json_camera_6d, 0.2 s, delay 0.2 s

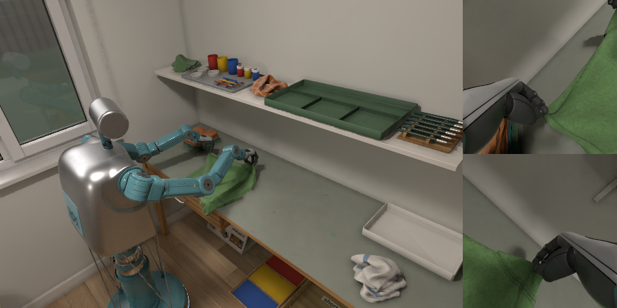R 116 55 1775, 28 70 65, 68 -62 38, 0, tips 16 45 122, 21 57 125, 3 53 123. L -136 -17 1969, 17 80 57, -78 47 -43, 0, tips 13 -52 120, 22 -50 123, 5 -57 126. Base. Camera 1875, -9 -85 -52
{"right": {"position": [0.116, 0.055, 1.775], "rotation": [-0.674, -0.339, 0.657, 0.683, -0.625, 0.378], "gripper": 0.000, "thumb": [0.016, 0.045, 0.122], "index": [0.021, 0.057, 0.125], "middle": [0.003, 0.053, 0.123]}, "left": {"position": [-0.136, -0.017, 1.969], "rotation": [0.608, 0.368, -0.703, -0.775, 0.466, -0.426], "gripper": 0.000, "thumb": [0.013, -0.052, 0.120], "index": [0.022, -0.050, 0.123], "middle": [0.005, -0.057, 0.126]}, "base": [0.000, 0.000, 0.000]}

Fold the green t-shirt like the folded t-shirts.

{"right": {"position": [0.116, 0.055, 1.775], "rotation": [-0.673, -0.339, 0.657, 0.683, -0.625, 0.378], "gripper": 0.000, "thumb": [0.021, 0.077, 0.103], "index": [0.019, 0.030, 0.111], "middle": [0.005, 0.043, 0.118]}, "left": {"position": [-0.136, -0.017, 1.970], "rotation": [0.608, 0.368, -0.703, -0.775, 0.466, -0.426], "gripper": 0.000, "thumb": [0.020, -0.078, 0.102], "index": [0.019, -0.031, 0.112], "middle": [0.005, -0.043, 0.118]}, "base": [0.019, 0.004, 0.000]}
